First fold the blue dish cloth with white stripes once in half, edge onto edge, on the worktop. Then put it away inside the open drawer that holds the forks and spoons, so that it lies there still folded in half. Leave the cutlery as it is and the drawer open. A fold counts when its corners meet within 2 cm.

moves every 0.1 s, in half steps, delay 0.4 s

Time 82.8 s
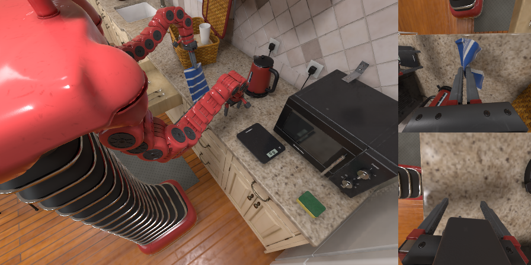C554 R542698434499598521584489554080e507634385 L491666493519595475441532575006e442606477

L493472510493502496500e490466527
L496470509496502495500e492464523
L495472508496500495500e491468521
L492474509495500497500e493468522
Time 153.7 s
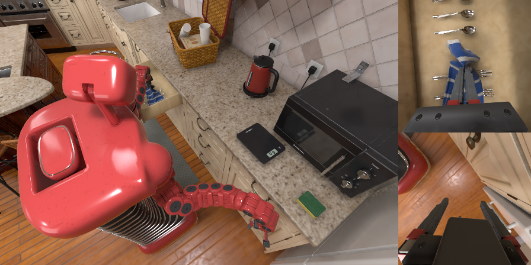C554 R570777292500600500598500479080e528714318 L391750554487592538584489553003e396695480

L493500495515496504500e554530478
L496500498513498505500e540524483
Le527516491
hold
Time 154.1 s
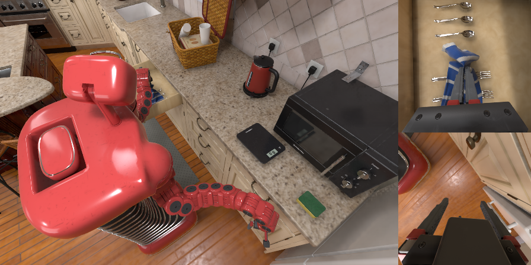C554 R570777292500600500598500479080e528714318 L391749554487587547583484553003e406703476

hold
hold
hold
hold
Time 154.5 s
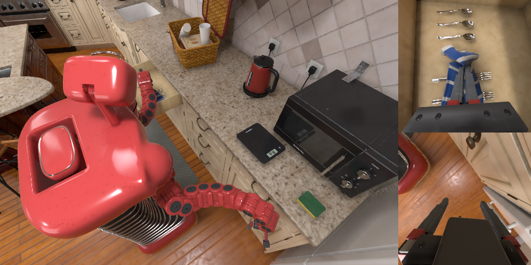C554 R570777292500600500598500479080e528714318 L390749554484584552583482553003e413707473

L498500500
hold
hold
L498504498
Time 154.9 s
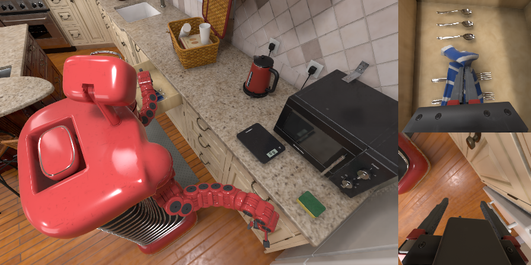C554 R570777292500600500598500479080e528714318 L390749554484584552583483553003e414708473

L498506496
L499510492e514514496
L499512490e516518496
L499514488e518520496
L497514490e515520494
L499514490e515520494
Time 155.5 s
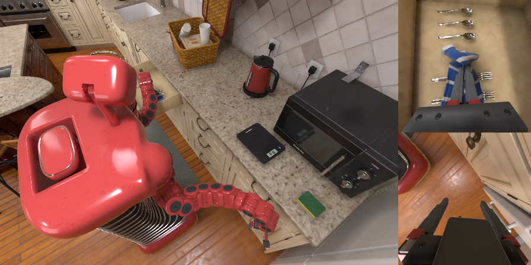C554 R570777292500600500598500479080e528714318 L390749553484584552583483553003e414708473

L497514490e511520495
Re502506502 L499514490e511520495
Re502506502 L499514490e509520495
L499512492
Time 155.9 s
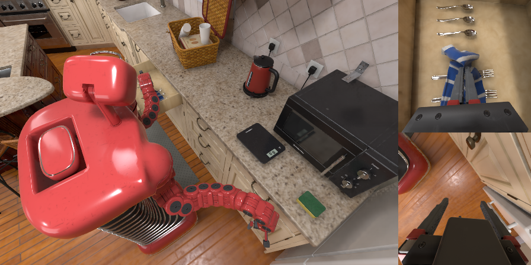C554 R570777292500600500598500479080e528714318 L390751551484584552583482553003e417711472

R498498500 L497512494
hold
L498502498
hold
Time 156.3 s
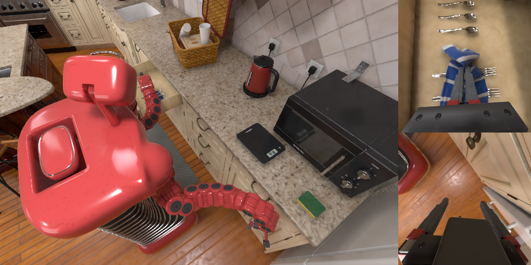C554 R570776292500600500598500479080e528714318 L391754549484584553583482553003e418714471

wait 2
L498502498
L498502496
L497502492
L495502491
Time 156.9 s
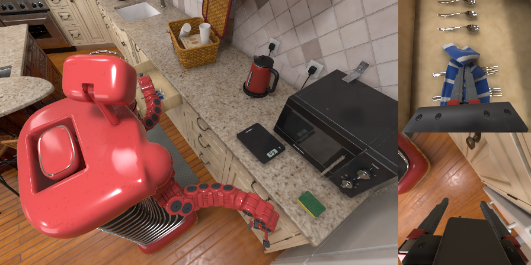C554 R570777292500600500598500479080e528714318 L390755549484584552583483553003e419716471

L495502489500498498500
L497504488
L497506488
L499506488500500500500
hold
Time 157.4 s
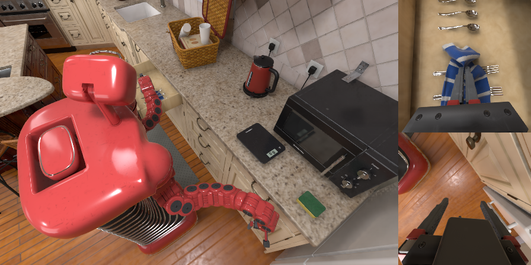C554 R570777292500600500598500479080e528714318 L390755548484584553583482553003e419716470

hold
L498500498
hold
hold
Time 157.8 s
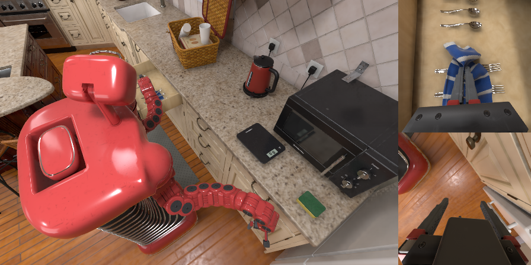C554 R570777292500600500598500479080e528714318 L390756546484584552582482554003e420717469

L496500502
L497498506498500500500
L495496511496500502500
L495496513494502503500
L495498513494502501500
L495500513494502501500
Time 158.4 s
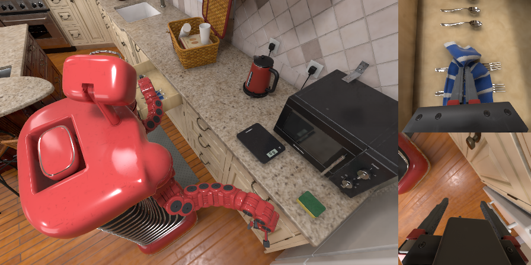C554 R570777292500600500598500479080e528714318 L390756545484584552583482554003e421717468

L495500513494500501500
L495500513492500501500
L498498514492502499500
L498498514492502499500
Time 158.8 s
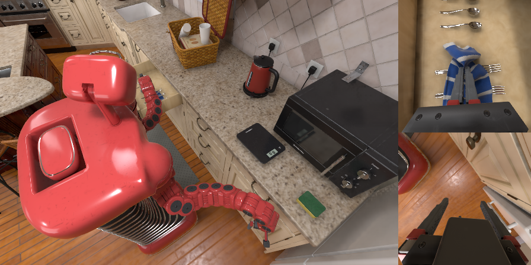C554 R570777292500600500598500479080e528714318 L390756547483585550583485554003e419716471

L495496513494500499500
L497498512492500499500
L497500512492502499500
L497498512490502499500
